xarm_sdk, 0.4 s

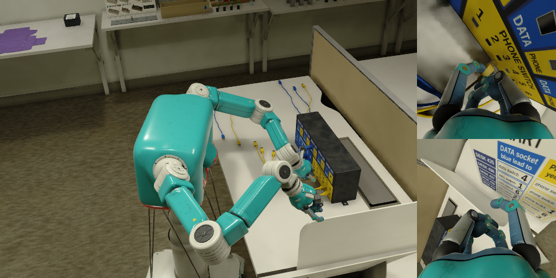R 532 -337 1025, 64 0 -77, -77 0 -64, 0, tips 0 17 97, 19 0 123, 0 -16 72, -18 0 123. L 559 150 755, 54 26 -80, 70 38 60, 0, tips 0 -17 96, 11 0 121, 0 16 69, -12 0 122. Base. Camera 368 -1323 2014, -14 80 -58, 99 13 -7
right.set_servo_cartesian([531.9, -336.5, 1025.0, -140.0, -0.2, -90.1])
right.set_gripper_position(0)
right.move_thumb(0.0, 16.5, 96.6)
right.move_index(18.6, 0.0, 123.3)
right.move_middle(0.0, -15.7, 71.9)
right.move_ring(-18.2, 0.0, 123.4)
left.set_servo_cartesian([558.9, 149.8, 755.5, 143.3, 1.6, 117.4])
left.set_gripper_position(0)
left.move_thumb(0.0, -17.4, 96.1)
left.move_index(11.5, 0.0, 121.4)
left.move_middle(0.0, 16.0, 69.1)
left.move_ring(-12.3, 0.0, 122.2)
base.move(0.0, 0.0, 0.0)

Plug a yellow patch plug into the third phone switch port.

right.set_servo_cartesian([531.8, -336.5, 1025.0, -140.0, -0.2, -90.1])
right.move_thumb(0.0, 23.8, 85.5)
right.move_index(18.3, 0.0, 123.3)
right.move_middle(0.0, -16.9, 77.4)
right.move_ring(-18.1, 0.0, 123.5)
left.set_servo_cartesian([569.3, 154.4, 755.8, 143.7, 2.4, 116.6])
left.move_thumb(0.0, -23.3, 85.1)
left.move_index(-1.8, 0.0, 113.9)
left.move_middle(0.0, 16.4, 76.3)
left.move_ring(0.7, 0.0, 114.8)
